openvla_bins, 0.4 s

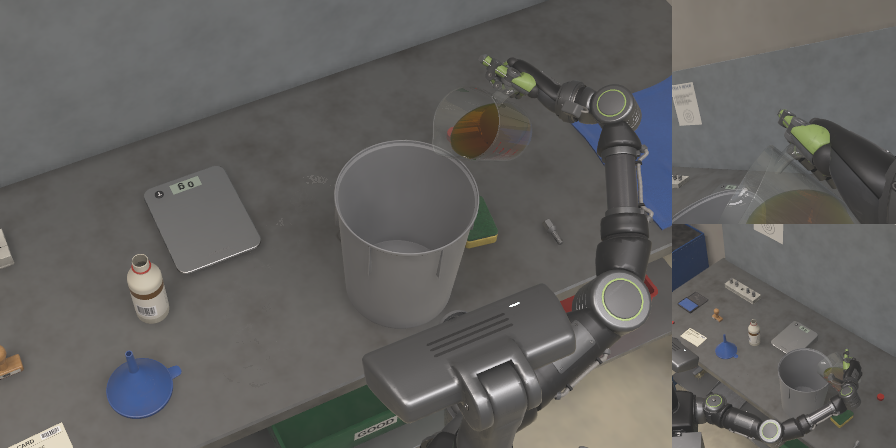R 236 -205 1676, -83 37 41, -25 -92 31, 0, tips 62 87 73, 24 49 64, 6 53 60, -14 50 58, -33 49 54. Camera 1637, 0 -59 -81

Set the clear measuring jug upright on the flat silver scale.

128 128 128 128 128 128 0 128 128 128 128 128 128 128 128 128 128 128 128 128 128 128
